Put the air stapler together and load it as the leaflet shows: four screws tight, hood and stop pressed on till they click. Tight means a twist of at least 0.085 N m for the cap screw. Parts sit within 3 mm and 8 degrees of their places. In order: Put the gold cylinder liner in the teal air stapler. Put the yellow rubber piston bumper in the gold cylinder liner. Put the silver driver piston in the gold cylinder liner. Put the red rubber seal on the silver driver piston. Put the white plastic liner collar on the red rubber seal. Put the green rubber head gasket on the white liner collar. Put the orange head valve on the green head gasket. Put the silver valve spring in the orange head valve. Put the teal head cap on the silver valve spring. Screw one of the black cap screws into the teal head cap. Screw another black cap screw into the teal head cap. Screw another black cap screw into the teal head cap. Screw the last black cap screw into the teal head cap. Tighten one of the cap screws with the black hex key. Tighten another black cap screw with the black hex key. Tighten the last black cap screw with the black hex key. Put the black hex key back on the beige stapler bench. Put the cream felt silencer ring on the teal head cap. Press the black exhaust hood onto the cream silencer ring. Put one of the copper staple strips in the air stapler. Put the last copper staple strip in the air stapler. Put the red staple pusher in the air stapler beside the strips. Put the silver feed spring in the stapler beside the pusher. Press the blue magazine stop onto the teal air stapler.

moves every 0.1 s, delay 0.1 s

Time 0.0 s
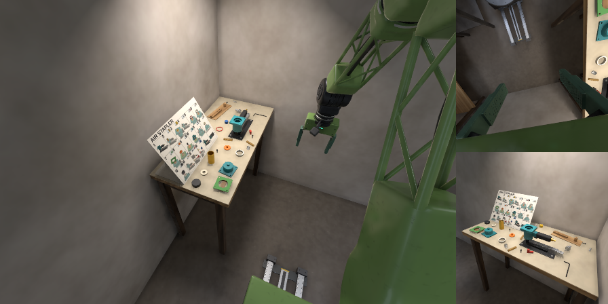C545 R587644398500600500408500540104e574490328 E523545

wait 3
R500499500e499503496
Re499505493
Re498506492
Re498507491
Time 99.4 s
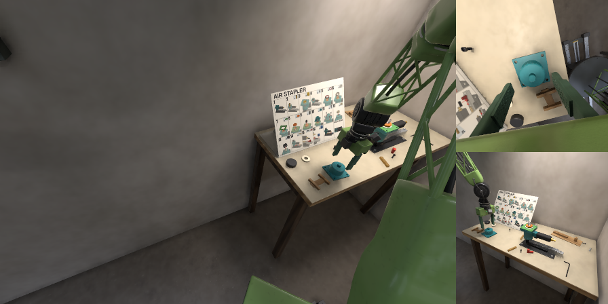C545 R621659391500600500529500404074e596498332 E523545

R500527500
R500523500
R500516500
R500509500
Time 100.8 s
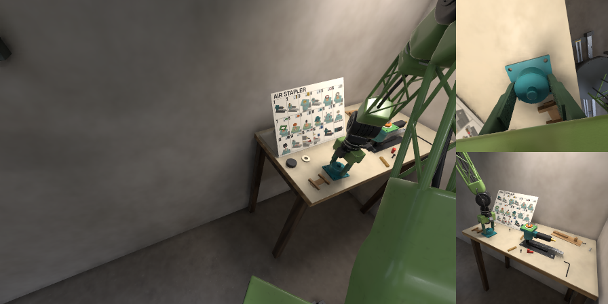C545 R621671391500600500528500404058e600505341 E523545

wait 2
R500495500
R502488501
R510477507500499500500
R520470514
R532467522500499500500
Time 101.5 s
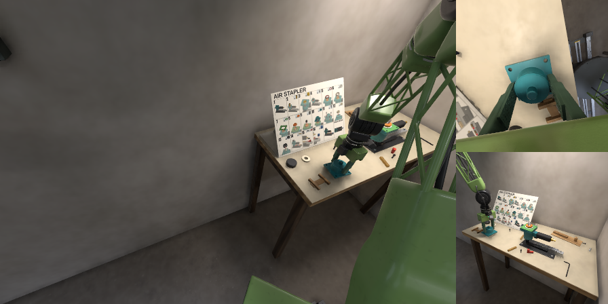C545 R623666392500600500529500404058e600503338 E523545

R540467528500498500500
R545468531500498500500
R545468532500498500500
R545468532500498500500
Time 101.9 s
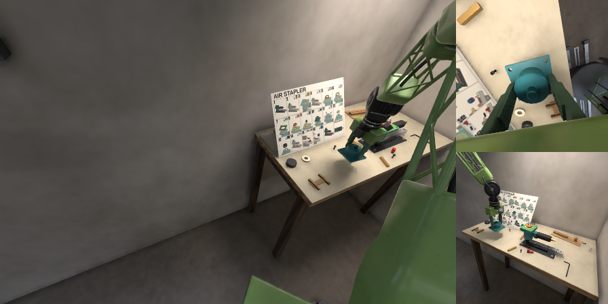C545 R639652403500600500531500405058e605502334 E523545

R545468532501498499500
R545468531501498499500
R544469531500497500500
R545472532
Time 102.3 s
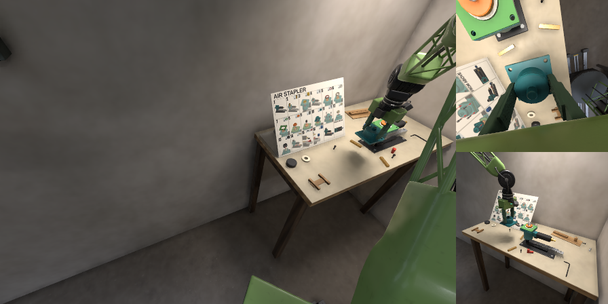C545 R661636418500600500534500406058e614508337 E523545

R546476532501498500500
R543488530501498499500
R538500527501498499500
R526511519
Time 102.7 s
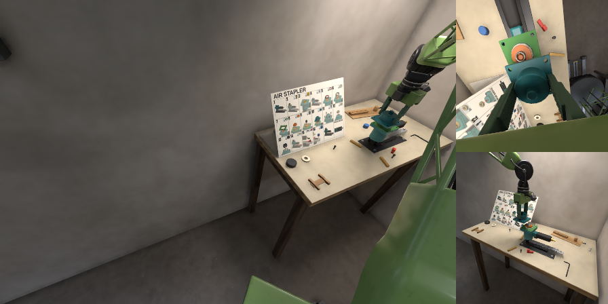C545 R677628429500600500537500407058e622515342 E523545

R514515510
R504513503
R501508500
R500503500
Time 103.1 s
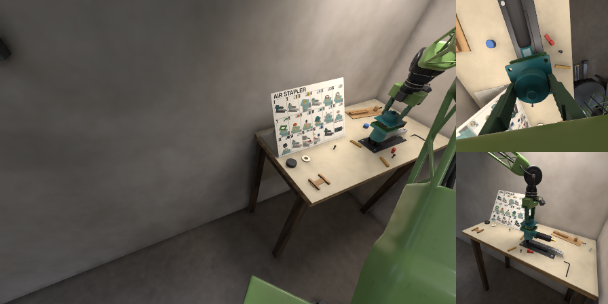C545 R685634435500600500538500408058e627523346 E523545

hold
hold
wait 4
R500501500
R500503500500499500500
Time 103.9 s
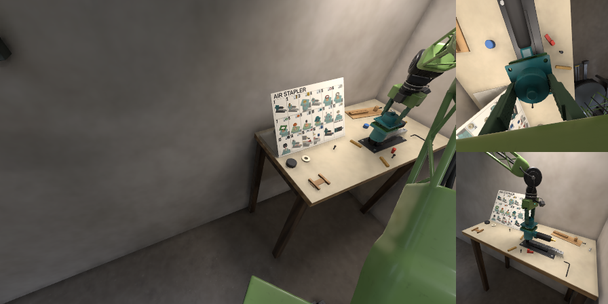C545 R685635435500600500538500408058e627523346 E523545

R500504500
R500503500
R500502500
hold
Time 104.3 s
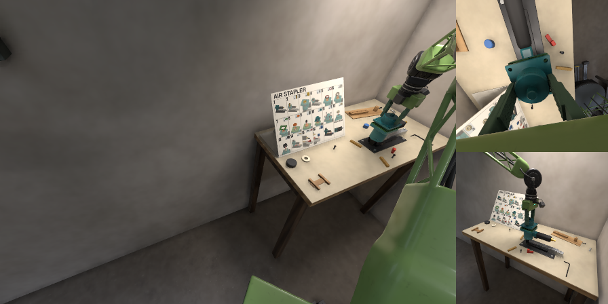C545 R685636435500600500539500408058e628524347 E523545

hold
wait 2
R500501500
R500503500
R500505500
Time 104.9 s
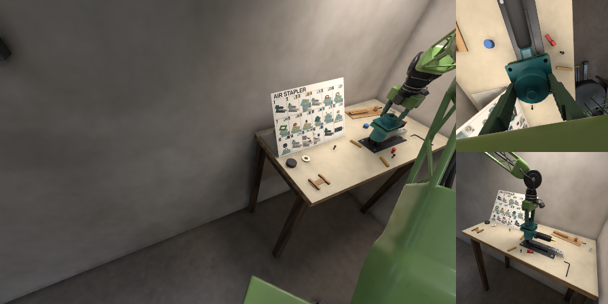C545 R685637435500600500539500408058e628524347 E523545

R500504500
R500502500
hold
hold
R500500500500500500514
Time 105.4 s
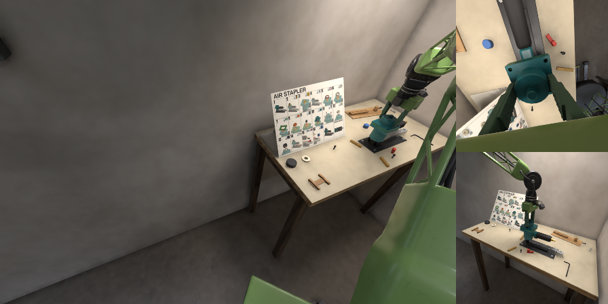C545 R685638435500600500539500408058e628525347 E523545

R500500500500500500506
hold
hold
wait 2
R500495500
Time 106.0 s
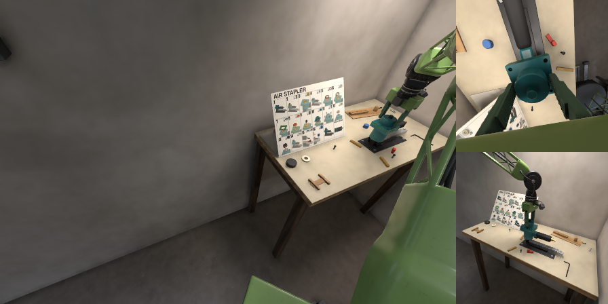C545 R685638435500600500539500408064e628525348 E523545

R500489500
R497481499
R491477498
R478484497
